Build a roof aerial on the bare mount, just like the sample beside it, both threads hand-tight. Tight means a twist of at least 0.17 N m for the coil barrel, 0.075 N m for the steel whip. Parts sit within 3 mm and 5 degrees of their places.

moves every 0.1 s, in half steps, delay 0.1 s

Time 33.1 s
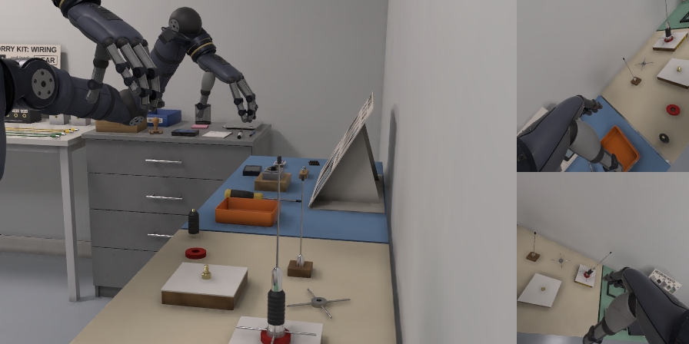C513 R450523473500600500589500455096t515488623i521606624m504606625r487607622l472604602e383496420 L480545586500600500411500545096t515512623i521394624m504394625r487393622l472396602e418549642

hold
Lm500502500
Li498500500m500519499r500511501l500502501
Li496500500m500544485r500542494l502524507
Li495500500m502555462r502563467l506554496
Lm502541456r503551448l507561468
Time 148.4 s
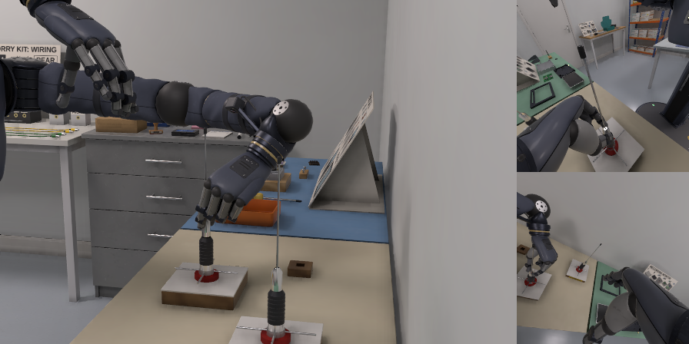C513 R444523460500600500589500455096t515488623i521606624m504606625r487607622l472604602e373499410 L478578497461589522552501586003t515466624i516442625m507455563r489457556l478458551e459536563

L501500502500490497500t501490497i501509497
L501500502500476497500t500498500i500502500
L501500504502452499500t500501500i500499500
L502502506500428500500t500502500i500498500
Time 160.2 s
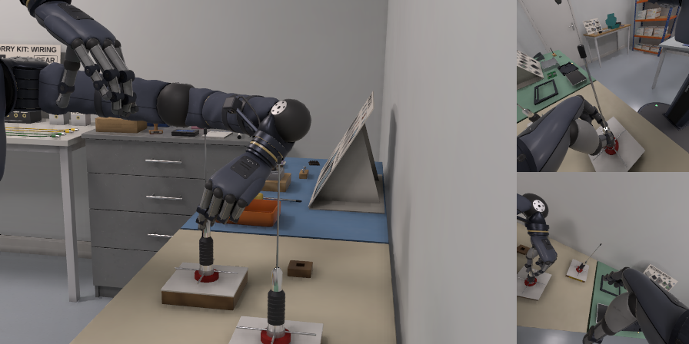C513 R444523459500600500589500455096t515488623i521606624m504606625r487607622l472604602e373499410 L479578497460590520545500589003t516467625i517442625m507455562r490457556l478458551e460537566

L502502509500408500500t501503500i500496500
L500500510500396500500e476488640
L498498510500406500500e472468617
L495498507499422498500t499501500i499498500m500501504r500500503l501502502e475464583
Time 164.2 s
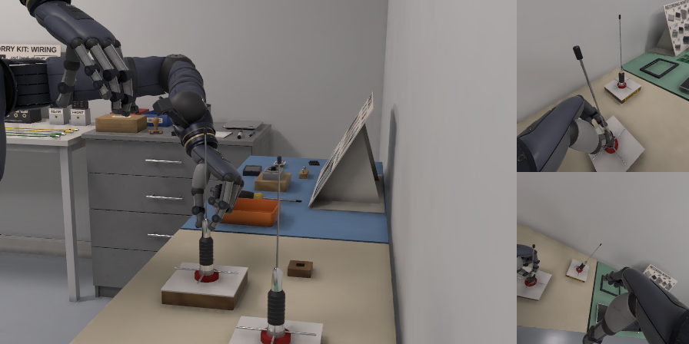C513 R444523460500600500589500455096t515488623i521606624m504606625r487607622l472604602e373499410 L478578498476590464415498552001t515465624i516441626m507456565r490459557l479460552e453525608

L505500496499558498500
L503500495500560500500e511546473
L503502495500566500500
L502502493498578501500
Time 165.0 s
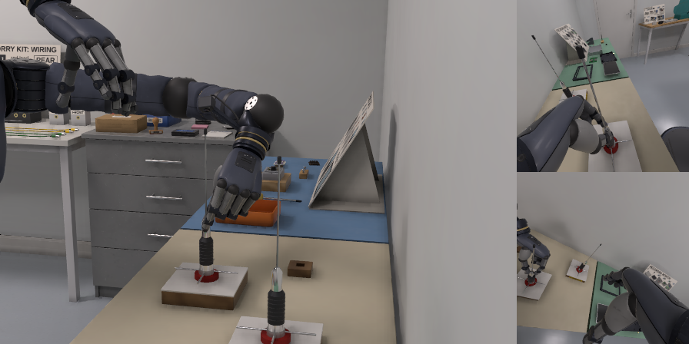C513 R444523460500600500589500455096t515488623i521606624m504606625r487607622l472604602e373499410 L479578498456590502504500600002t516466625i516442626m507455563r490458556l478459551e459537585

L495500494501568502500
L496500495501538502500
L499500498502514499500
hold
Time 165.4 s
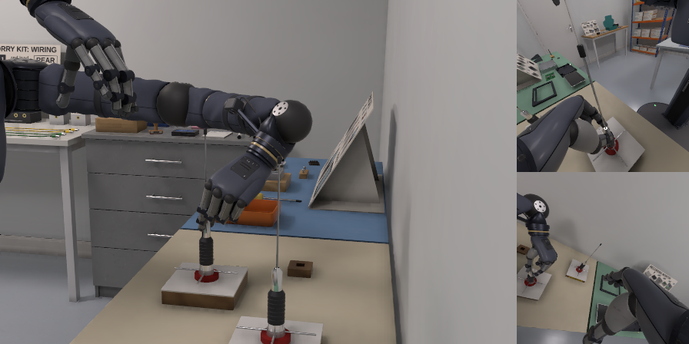C513 R444523459500600500589500455096t515488623i521606624m504606625r487607622l472604602e373499410 L479578497461590522551501586002t516466625i516442625m507455563r490458556l478459551e459537563

hold
L500500500503490500500t500486495i502512495r500499499l500499500
L501500502503476500500t500495499i501504499r500499500l500499500e502500537
L501500504500454500500t500501500i500499500r500501500l500501500
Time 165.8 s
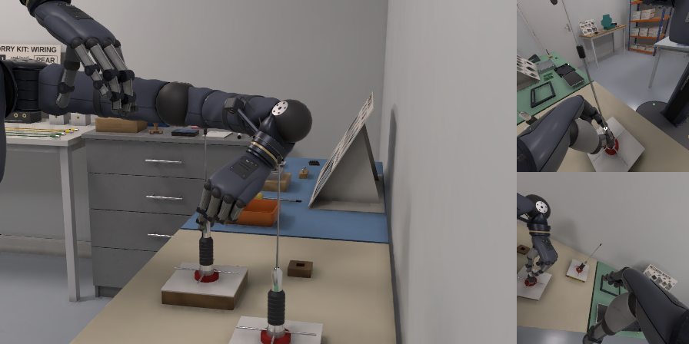C513 R444523460500600500589500455096t515488623i521606624m504606625r487607622l472604602e373499410 L479578497461590522549500587003t516466625i516442625m507455563r490458556l478459551e460537564

L502500506499430498500t501502500i500498500r500501500l500501500e498502613
L502502509500408500500t500503500i499496500
L499500511500396500500t500503500i499496500
L498498510499406498500t500503499i499495500m500501505r500501502l501500501e474472613
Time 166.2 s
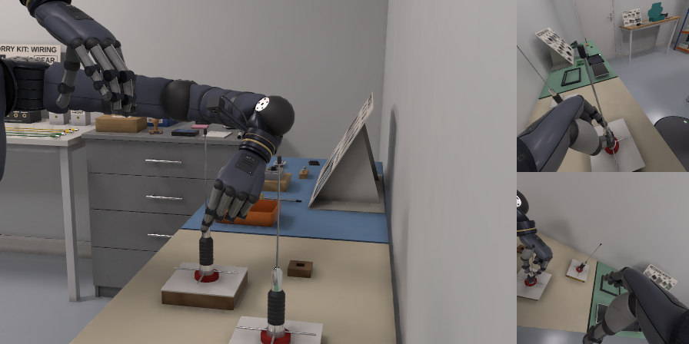C513 R444524460500600500589500455096t515488623i521606624m504606625r487607622l472604602e373499410 L479579497456590502503499600007t516469625i516440625m507455563r490458556l478459551e459537585

L495496507499422498500t500502499m500501504r500501506l501501505e477462579
L495498504500430500500m500501508r500501505l501501504e481464555
L497502503500434500500t499500500
L498500504500438500500m499499504r500500502l501502503e489468525
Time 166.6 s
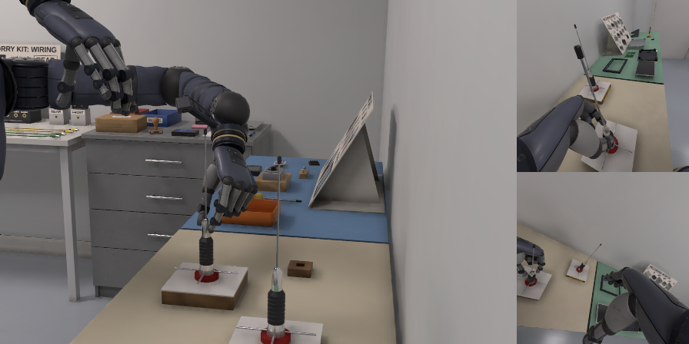C513 R444523460500600500589500455096t515488623i521606624m504606625r487607622l472604602e373499410 L479578498464590476444499583011t516472624i515435626m507457568r490459561l479460555e454531604

L495500504498442501500m499500502e493468514
L494498502500442500500t500499500m500500502r500500502
L494500502500438500500m500500502r500500502l500500501
L496500501500428500500m500500502
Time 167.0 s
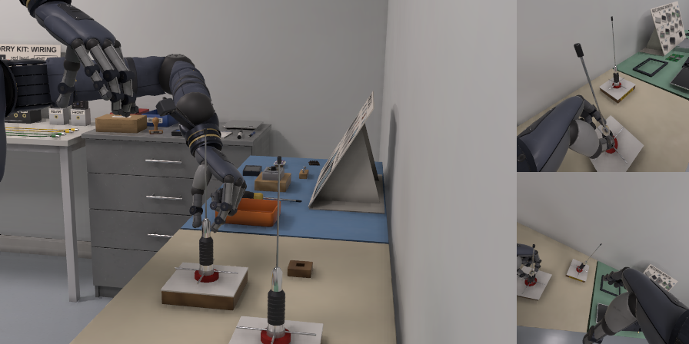C513 R444523460500600500589500455096t515488623i521606624m504606625r487607622l472604602e373499410 L478579499477590463414499551011t515472624i515435626m506457572r491460563l479462557e453525608

L496500501500420500500r500500502l500499501
L494498499502410499500
L493500498502396499500l500499501e535502385
L493500495502398499500
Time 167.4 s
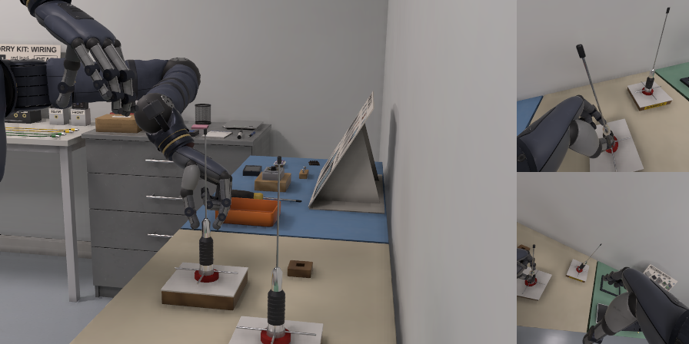C513 R444523460500600500589500455096t515488623i521606624m504606625r487607622l472604602e373499410 L478578499502590456400499495010t515471624i515435626m506457574r491460565l479461559e456527599

L493500495502414499500l500500501
L495500497503444500500
L497500500503474500500e504500461
hold
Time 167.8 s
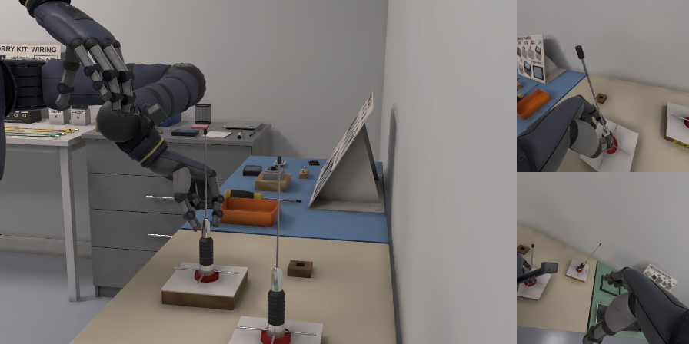C513 R444524459500600500589500455096t515488623i521606624m504606625r487607622l472604602e373499410 L478578498527590465421500439010t515471624i515435626m506457574r491460566l479461559e460529577

hold
hold
Lt500495500i500505500
hold
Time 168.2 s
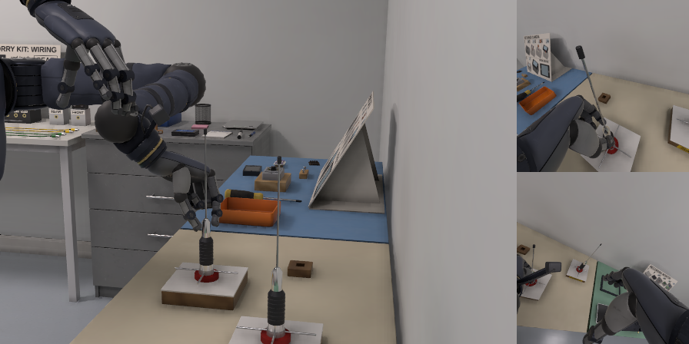C513 R444523460500600500589500455096t515488623i521606624m504606625r487607622l472604602e373499410 L478578499528590467423500436010t515471624i515435626m506457574r491460566l479461560e460528576

Lt500495500i501506500
Lt500496500i501506500
Lt500501500i501506500
Lt501494498i501506498m500500499
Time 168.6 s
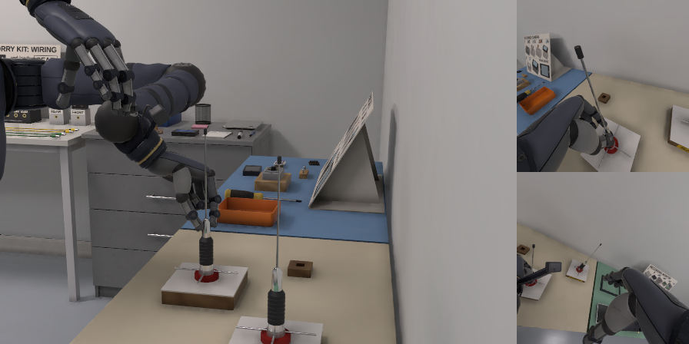C513 R444523460500600500589500455096t515488623i521606624m504606625r487607622l472604602e373499410 L478578499528590467423500436004t515467625i516440626m506457574r491460566l479461560e460528576

Lt501487496i502512495m500500497r499500497l500500498
Lt502481494i503516493l501500497
L500500500500512500500m500500497r500500497
L503500503498532501500i503517494m500500497r500500497l501499497
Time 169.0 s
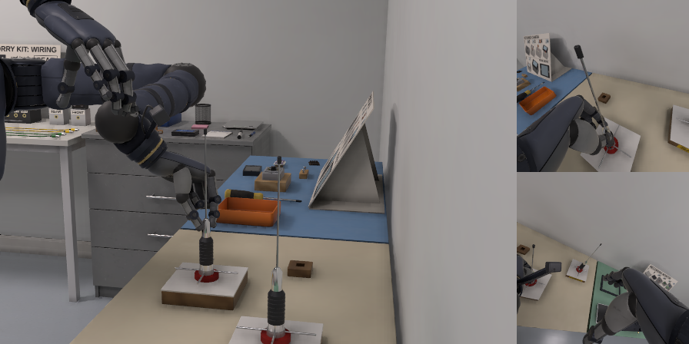C513 R444523460500600500589500455096t515488623i521606624m504606625r487607622l472604602e373499410 L478578499528590467423500437001t515465624i517441626m506457572r490460563l479461557e460528576

L505500503498560501500i502517493m500500497
L508500504500586500500m500500497r500500497l500500498e480488610
L510500502500600500500m500500497r500499497l500500498e470488621
Re499496498 L508502501498604501500e466492603
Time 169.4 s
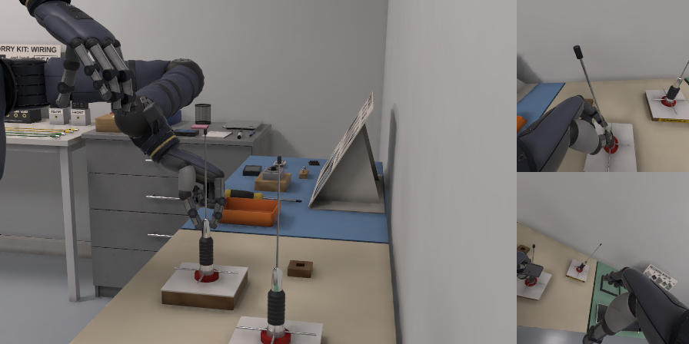C513 R444523460500600500589500455096t515488623i521606624m504606625r487607622l472604602e373499410 L478578499507590458402500482001t515466624i516442625m506457568r490460560l479461555e458527591

L507502499498594501500i503516494m500500497r500499497l500499498e470484574
L506500498497576500500
L505500496498564501500
L503502497498558501500m500499498r500499499l500499499
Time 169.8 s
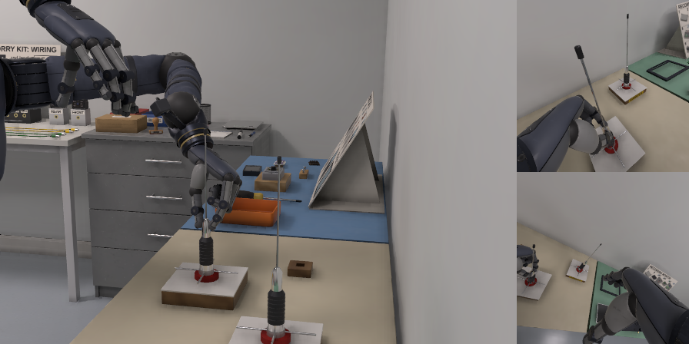C513 R444523460500600500589500455096t515488623i521606624m504606625r487607622l472604602e373499410 L478578499480590461411499545002t516465624i516442625m506456565r490459557l479460552e453524607

L503500497499556498500
L505500496499558498500
Re501500502 L503500495500558500500e512542477
L503500495500560500500r499499499l500499499e515560464
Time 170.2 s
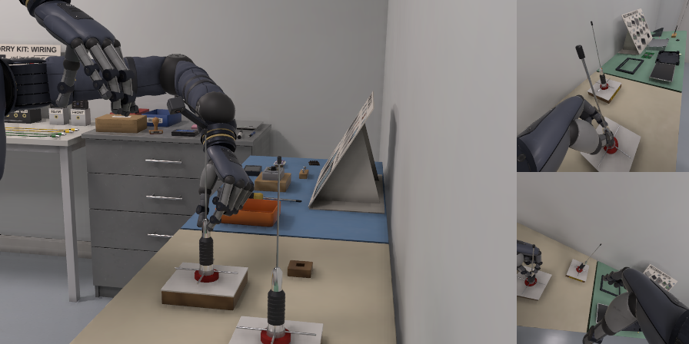C513 R444523460500600500589500455096t515488623i521606624m504606625r487607622l472604602e373499410 L479578498465590473437499578002t516466624i516442625m506455563r490458556l478459552e453525606

L502502493500574500500e520568439
L501502492500590500500
L500502490498600501500
L498502488498604501500
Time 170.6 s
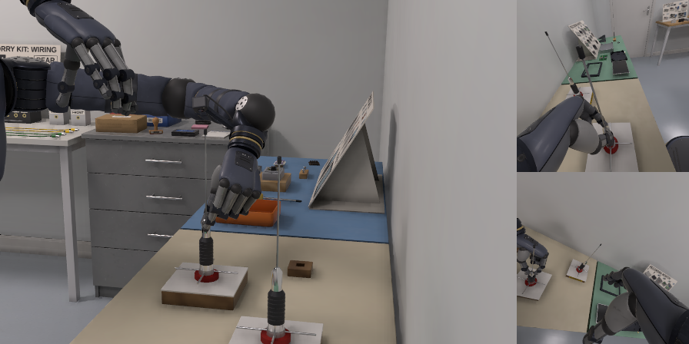C513 R444523460500600500589500455096t515488623i521606624m504606625r487607622l472604602e373499410 L479578498456590496490500600002t516466624i517442625m506455563r490457556l478458551e457537594

L495500491500592500500
L495500494500572500500
L496500495502544499500
hold
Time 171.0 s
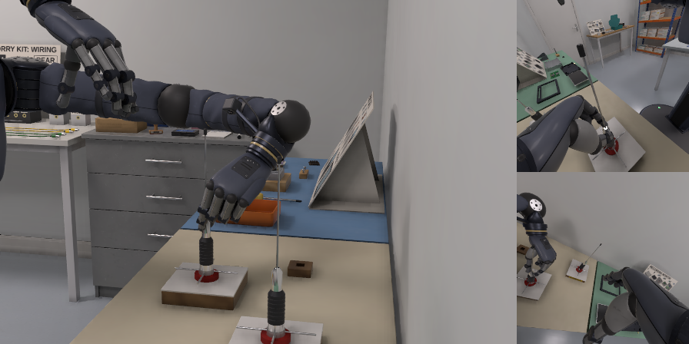C513 R444523460500600500589500455096t515488623i521606624m504606625r487607622l472604602e373499410 L479578497460590520548502588002t516466625i517442625m506455563r490457556l478458551e460538567

hold
hold
L498500501503492500500t501485495i502513495e502494514
L500500503502478499500t500494498i500506498
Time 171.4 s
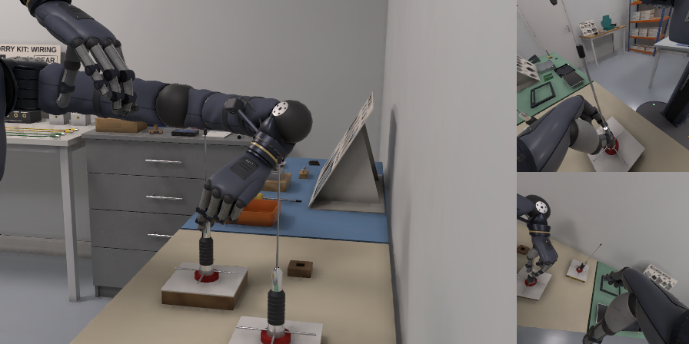C513 R444523460500600500589500455096t515488623i521606624m504606625r487607622l472604602e373499410 L479578497462590522551501586002t516466625i517442625m506455563r490457556l478458551e459538563

L501500504500454500500t500501500i500499500
L502500506500428500500t501502500i500498500
L502502509500408500500t501502500i500496500e486498639
L500500510500396500500t501503500i500496500
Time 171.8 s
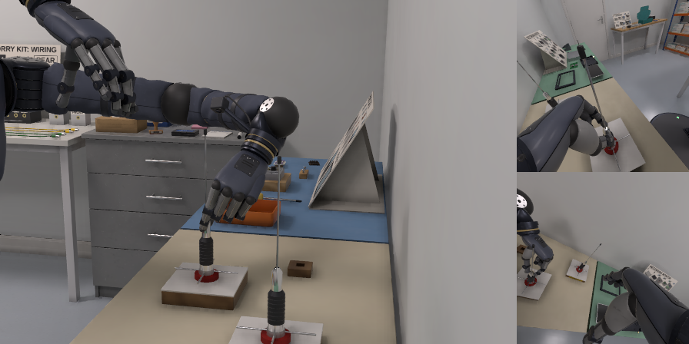C513 R444523460500600500589500455096t515488623i521606624m504606625r487607622l472604602e373499410 L479579497456590506512499599006t516469625i517441625m506455563r490457556l478458551e460538578

L498498510500406500500t500503500i499496500m500500502r500501504l501502503e474470613
L495498507499422498500t499502500i499497500m500501507l500501503
L497500505499430498500i499498500m500500505r500502507l500501503
L498500504500434500500t499500500m500500503l501503504
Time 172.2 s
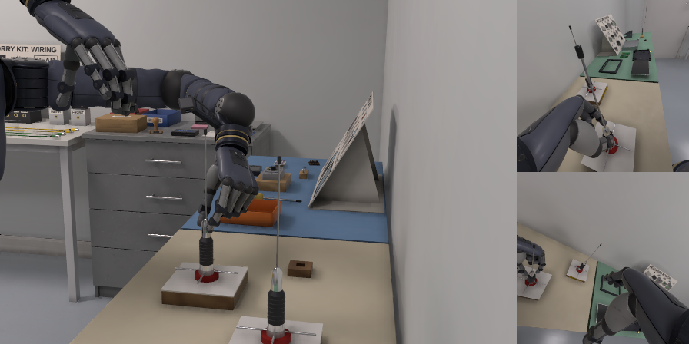C513 R444523460500600500589500455096t515488623i521606624m504606625r487607622l472604602e373499410 L479579498462590478449499586011t516472625i516436625m507456567r490458559l478459553e455533602

L497500503500438500500m500500502r500500504l501502504
L495500504500440500500r500500502e495474509
L495498504500440500500m500500502r500500502
L494498502500434500500m500500502l501500502
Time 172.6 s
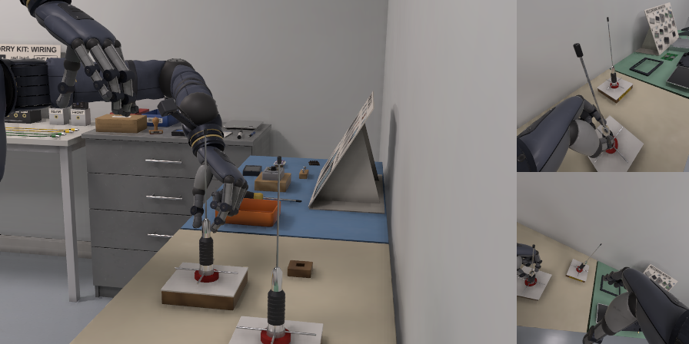C513 R444523460500600500589500455096t515488623i521606624m504606625r487607622l472604602e373499410 L478579499476590464416499555011t515472625i515435625m507456570r490459564l478461557e452528608

L496500501500424500500m500500502r500500502
L496500501500418500500m500500502
L494500499500406500500m500500502l500500501e532502416
L492500496501392502500m500500502
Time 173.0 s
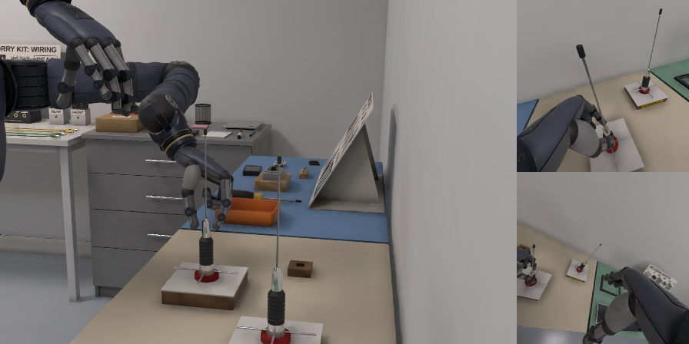C513 R444523460500600500589500455096t515488623i521606624m504606625r487607622l472604602e373499410 L478579499499590456400499501011t515472625i515435625m507457572r490459566l479461559e455529603

L493498495502400499500
L493502495504420499500e517510392
L496502498503450500500e508502431
L496500501503478500500
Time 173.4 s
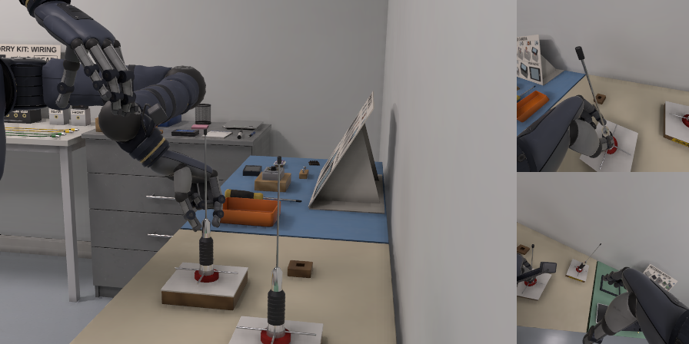C513 R444523459500600500589500455096t515488623i521606624m504606625r487607622l472604602e373499410 L478578498526590465420500440011t515472625i515435625m507457574r490459566l479461560e460530580

hold
L500500500
Lt500497500i500501500
Lt500493499i500504500
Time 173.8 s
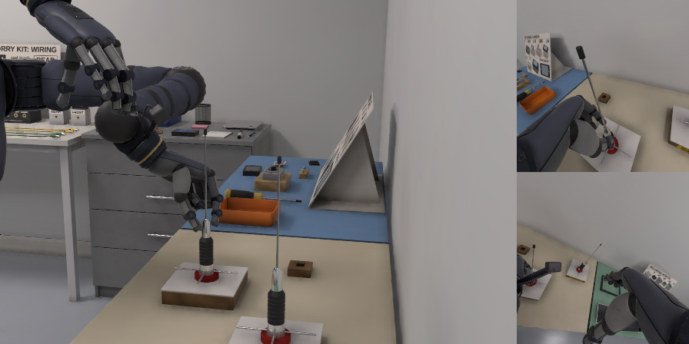C513 R444523460500600500589500455096t515488623i521606624m504606625r487607622l472604602e373499410 L478578499528590467423500436011t515472625i515435625m507457574r490459566l479461560e460530576

hold
Lt499495500i500505500
Lt500501500i501505500
Li501505500
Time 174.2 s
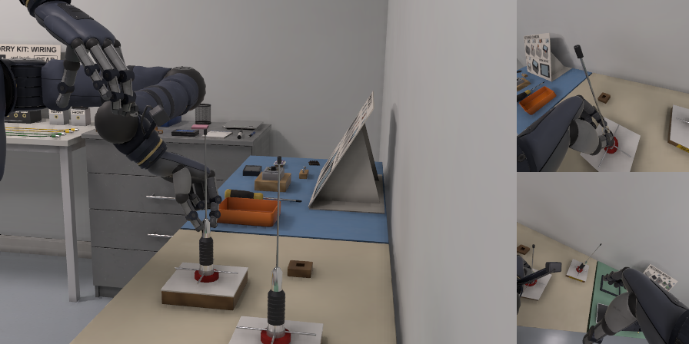C513 R444523460500600500589500455096t515488623i521606624m504606625r487607622l472604602e373499410 L478578498528590467423500436004t515467625i515439626m507457574r490459566l479461560e460530576

Lt501494498i501505498r500500499
Lt501487496i501510496m500500497r500500497l500499498
Lt501481494i502516493l501500497
L501498502498516501500t501483494m500500497r500500497l501499497
L503498503498538501500i503516494m500500497r500500497l501499497
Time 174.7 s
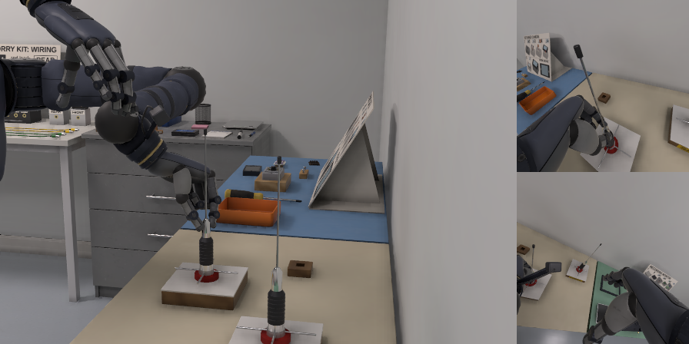C513 R444523460500600500589500455096t515488623i521606624m504606625r487607622l472604602e373499410 L478579498527590467422500437002t515465624i516441625m507456571r490459564l479461557e460530576

L505500503500566500500m500500497r500500497
L508500504500590500500m500500497r500500497l500500498e478490612
L510500502498602501500t502484495m500500497r500500497l500500498e469490619
Re499500498 L508502501498604501500e465486599
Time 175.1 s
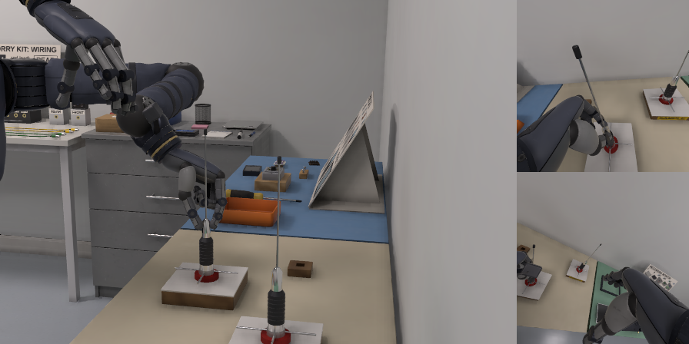C513 R444523460500600500589500455096t515488623i521606624m504606625r487607622l472604602e373499410 L478579499505590458401499486002t515466624i516442625m507456568r490459560l479460554e458529592

L507500499497592500500m500500497r500499497l500499498
L506500498497574500500e483484535
L505500496498562501500
L505500496498558501500m500499498r500499498l500499499
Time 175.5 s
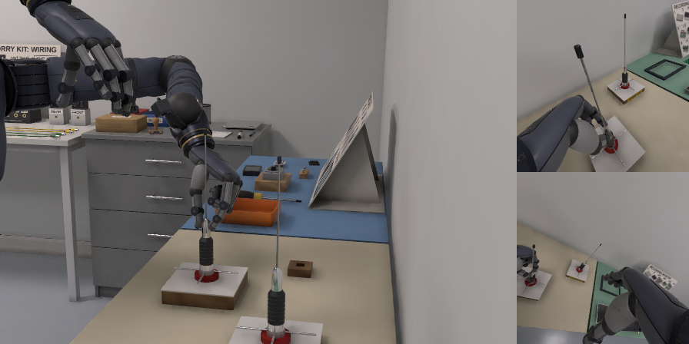C513 R444523460500600500589500455096t515488623i521606624m504606625r487607622l472604602e373499410 L479579499479590462412499547002t516466624i516442625m507456565r490459557l478459552e453526607

L505500496500560500500
L503500495499560498500e510526481
L503500495499560498500t497486495i502513495r500499499e509552477
L503500495500566500500t497483494i502514495
